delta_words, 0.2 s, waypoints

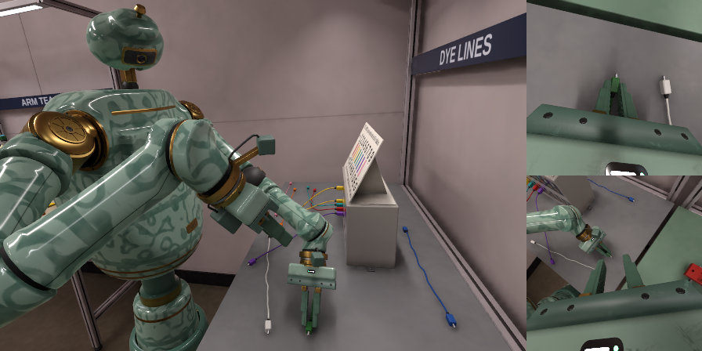R 6 223 416, 54 78 33, 53 -1 -85, 30. L 69 508 523, -18 79 -58, -96 0 29, 13. Base. Camera 528, -2 28 96, 100 8 0

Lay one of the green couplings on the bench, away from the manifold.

R right 0 L right 0 open 13 B500500500
